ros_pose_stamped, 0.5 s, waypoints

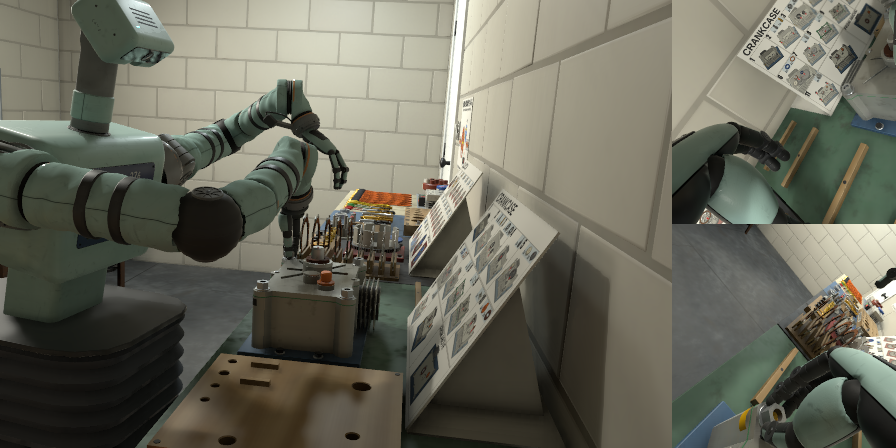R 365 171 978, 1 -1 -100, -23 97 -1, 11, tips 10 27 104, 19 50 106, 4 51 105. L 364 361 1093, 1 0 -100, -98 19 -1, 66, tips 13 0 105, 20 -79 106, 5 -78 105. Camera 741 -872 1241, -26 95 -18, 96 28 6
right_pose: {position: {x: 0.3654, y: 0.1713, z: 0.9781}, orientation: {x: -0.114, y: 0.993, z: -0.005, w: 0.004}}
right_gripper: {position: 0.0111}
right_thumb: {thumb_x: 0.0105, thumb_y: 0.0268, thumb_z: 0.1040}
right_index: {index_x: 0.0187, index_y: 0.0498, index_z: 0.1059}
right_middle: {middle_x: 0.0036, middle_y: 0.0512, middle_z: 0.1050}
left_pose: {position: {x: 0.3644, y: 0.3611, z: 1.0927}, orientation: {x: -0.635, y: 0.773, z: -0.003, w: 0.001}}
left_gripper: {position: 0.0661}
left_thumb: {thumb_x: 0.0128, thumb_y: 0.0000, thumb_z: 0.1047}
left_index: {index_x: 0.0199, index_y: -0.0788, index_z: 0.1057}
left_middle: {middle_x: 0.0051, middle_y: -0.0785, middle_z: 0.1051}

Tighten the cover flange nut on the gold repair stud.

right_pose: {position: {x: 0.3648, y: 0.1726, z: 0.9773}, orientation: {x: 0.433, y: 0.901, z: 0.000, w: -0.001}}
right_gripper: {position: 0.0000}
right_thumb: {thumb_x: 0.0145, thumb_y: 0.0391, thumb_z: 0.1003}
right_index: {index_x: 0.0176, index_y: 0.0397, index_z: 0.1023}
right_middle: {middle_x: 0.0041, middle_y: 0.0475, middle_z: 0.1031}
left_pose: {position: {x: 0.3649, y: 0.3612, z: 1.0927}, orientation: {x: -0.635, y: 0.773, z: -0.002, w: 0.001}}
left_gripper: {position: 0.0662}
left_thumb: {thumb_x: 0.0130, thumb_y: 0.0005, thumb_z: 0.1048}
left_index: {index_x: 0.0199, index_y: -0.0789, index_z: 0.1057}
left_middle: {middle_x: 0.0059, middle_y: -0.0786, middle_z: 0.1052}
